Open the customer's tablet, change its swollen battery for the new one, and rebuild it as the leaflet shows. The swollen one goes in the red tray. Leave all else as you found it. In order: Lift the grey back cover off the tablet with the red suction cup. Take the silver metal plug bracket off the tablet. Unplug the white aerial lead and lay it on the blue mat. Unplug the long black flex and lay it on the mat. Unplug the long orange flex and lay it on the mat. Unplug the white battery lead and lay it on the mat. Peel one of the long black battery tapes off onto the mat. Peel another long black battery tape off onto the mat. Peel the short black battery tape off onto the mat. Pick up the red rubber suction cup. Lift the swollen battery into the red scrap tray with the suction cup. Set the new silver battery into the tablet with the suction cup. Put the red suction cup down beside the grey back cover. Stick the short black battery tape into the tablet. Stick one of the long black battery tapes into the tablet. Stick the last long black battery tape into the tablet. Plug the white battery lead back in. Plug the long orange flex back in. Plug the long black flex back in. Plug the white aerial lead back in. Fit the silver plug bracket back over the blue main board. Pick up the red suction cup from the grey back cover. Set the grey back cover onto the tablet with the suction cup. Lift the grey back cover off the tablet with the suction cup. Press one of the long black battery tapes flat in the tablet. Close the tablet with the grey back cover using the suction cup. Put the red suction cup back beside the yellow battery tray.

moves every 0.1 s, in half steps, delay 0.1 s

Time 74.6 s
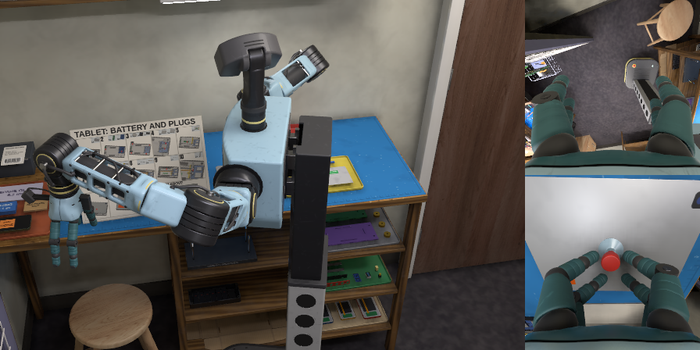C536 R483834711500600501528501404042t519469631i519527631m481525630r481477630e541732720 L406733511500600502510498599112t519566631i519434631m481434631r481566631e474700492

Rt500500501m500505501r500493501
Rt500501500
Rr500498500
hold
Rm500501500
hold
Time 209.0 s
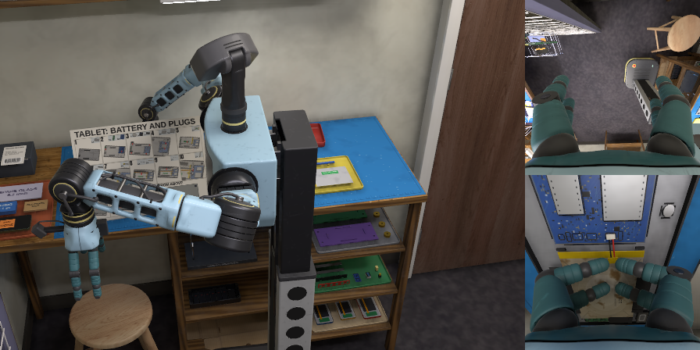C536 R405842747498600501524501403006t519489609i519511609m481511609r481489609e462738730 L419733490500600502487498599112t519566631i519434631m481434631r481566631e490700487

R503504500
R503498500
hold
hold
hold
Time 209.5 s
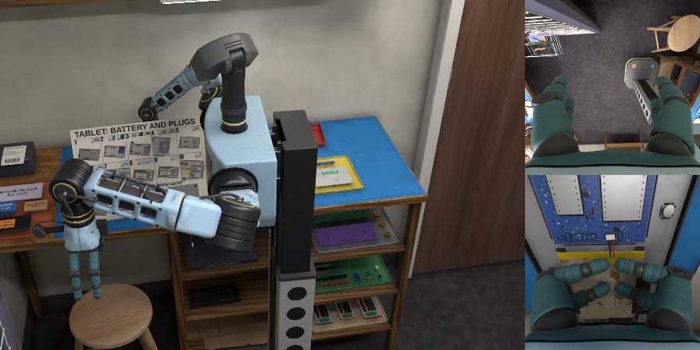C536 R405842747498600501524501403006t519489609i519511609m481511609r481489609e462738730 L419733490500600502487498599112t519566631i519434631m481434631r481566631e490700487

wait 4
R501500498
hold
R501502498
hold
hold
hold
Rt500505500i500495500m500495500r500505500
R503500500
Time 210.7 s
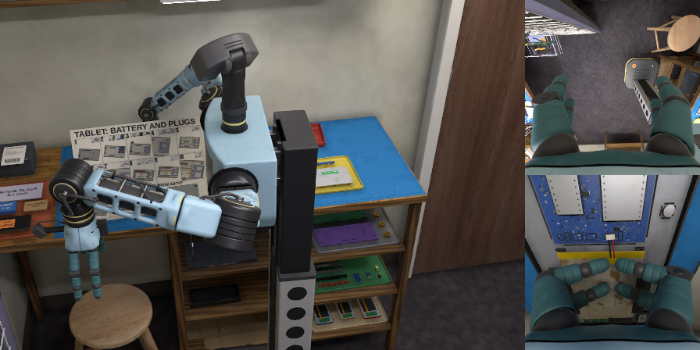C536 R405842747498600501524501403004t519490609i519510609m481510609r481490609e462738730 L419733490500600502487498599112t519566631i519434631m481434631r481566631e490700487

Rt500505500i500495500m500495500r500505500
Rt500501499i500498499m500499499r500501499
Rt500503496i500494495m500496496r500504496
Rt500506494i500491492m500493493r500507493
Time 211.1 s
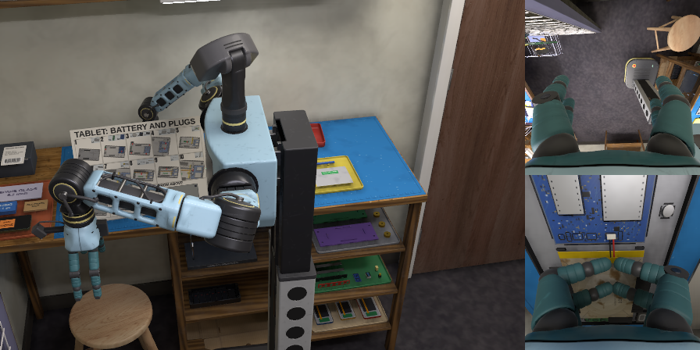C536 R405842747498600501524501403002t519491609i519509609m481506608r481494608e462738730 L419733490500600502487498599112t519566631i519434631m481434631r481566631e490700487

R503500500i500490492m500492493r500508493
Rt500507495m500493495r500507495
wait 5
R500496500
hold
R500494500
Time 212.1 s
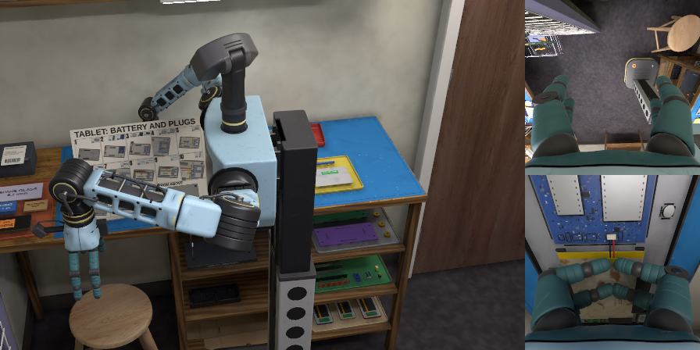C536 R405842747498600501524501403002t519491609i519509609m481506607r481494607e462738730 L419733490500600502487498599112t519566631i519434631m481434631r481566631e490700487

hold
R503494500
hold
hold
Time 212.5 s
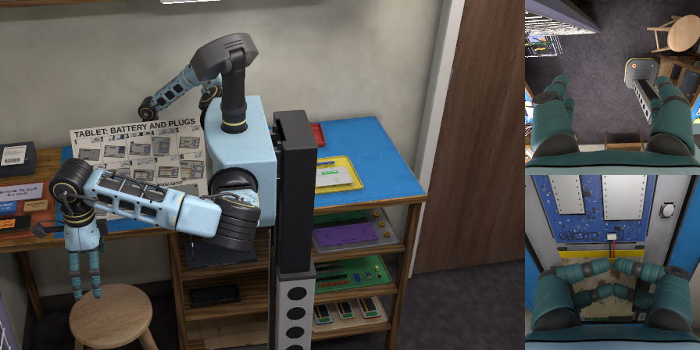C536 R405841747498600501524501403002t519491609i519509609m481506607r481494607e463738730 L419733490500600502487498599112t519566631i519434631m481434631r481566631e490700487

hold
R508490499
R516480499
R529476501
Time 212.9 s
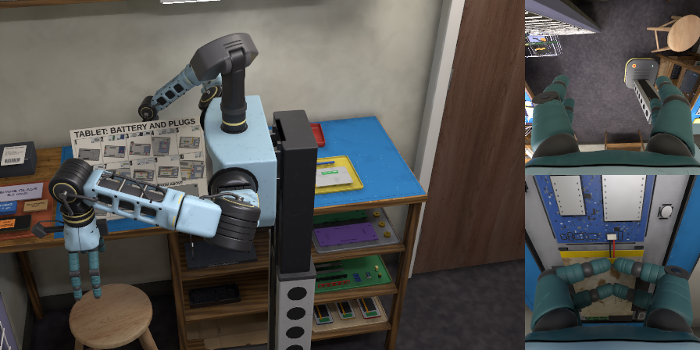C536 R405840747498600501524501403002t519491609i519509609m481506607r481494607e464737730 L419733490500600502487498599112t519566631i519434631m481434631r481566631e490700487

R540478502
R552486503
R558492505
R562496506
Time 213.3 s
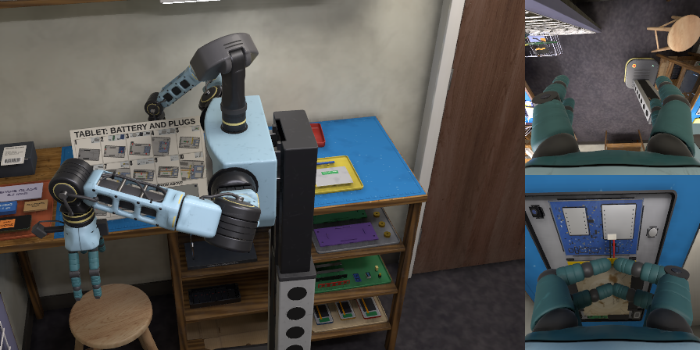C536 R413837748498600501524501403002t519491609i519509609m481506607r481494607e470733730 L419733490500600502487498599112t519566631i519434631m481434631r481566631e490700487

R565496506
R566498504
R568500505
R566500504501500498500
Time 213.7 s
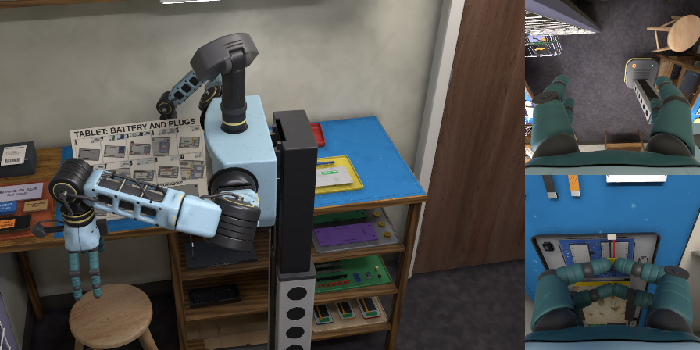C536 R424837749498600501524501403002t519491609i519509609m481506607r481494607e475728730 L419733490500600502487498599112t519566631i519434631m481434631r481566631e490700487

R566500504e534480495
R568500505e536482494
R567498507
R568498505498500499500
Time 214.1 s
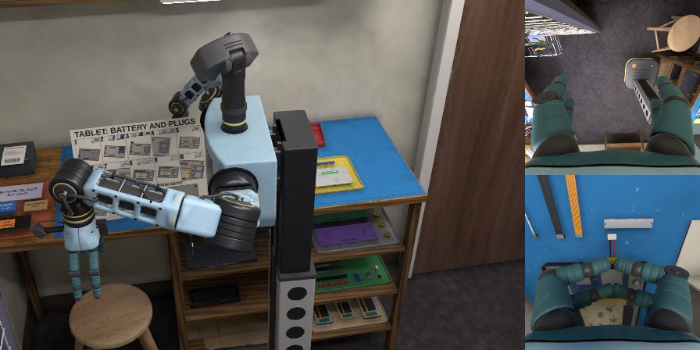C536 R434837750499600502524502403002t519491609i519509609m481506607r481494607e481725729 L419733490500600502487498599112t519566631i519434631m481434631r481566631e490700487

R565498506
R567500507
R567500507
R565502506
